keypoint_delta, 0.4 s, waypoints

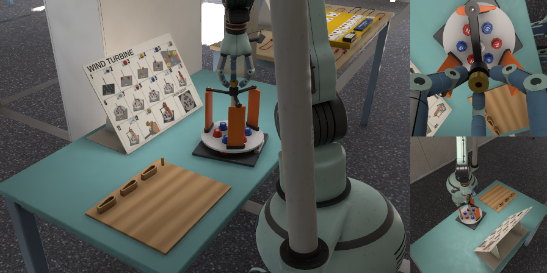R 85 485 1162, 0 100 1, 2 1 -100, 32, tips 0 -24 147, 21 12 146, -21 12 146. Base. Camera 713, 0 50 86, 100 0 0

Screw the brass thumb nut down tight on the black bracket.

R500500500500500476499500525t500509500i493497500m507496500 B500500500
